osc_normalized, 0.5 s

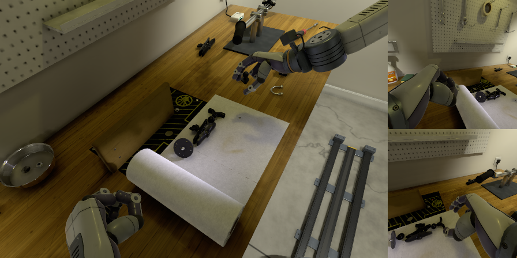R 586 -261 151, 43 45 -78, 78 -63 7, 50, tips 15 15 124, 24 80 125, 6 80 125, -10 40 66, -21 39 59. L 578 185 217, 23 -73 -65, -94 2 -35, 0, tips 31 -53 83, 19 -38 121, 6 -44 75, -10 -40 66, -22 -39 60. Camera 388 234 560, 41 -51 -76, -82 -57 -6

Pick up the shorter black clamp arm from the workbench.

[0.255, 0.271, -0.219, -0.177, 0.111, 0.523, -0.06, 0.000, 0.000, 0.000, 0.000, 0.000, 0.000, 0.000, 0.000, 0.000, 0.000, 0.000, 0.000, 0.000, 0.000, 0.000, 0.000, 0.000, 0.000, 0.000, 0.000, 0.000, 1.00, 0.000, 0.000, 0.000, 0.000, 0.000, 0.000, 0.000, 0.000, 0.000, 0.000, 0.000, 0.000, 0.000, 0.000, 0.000]
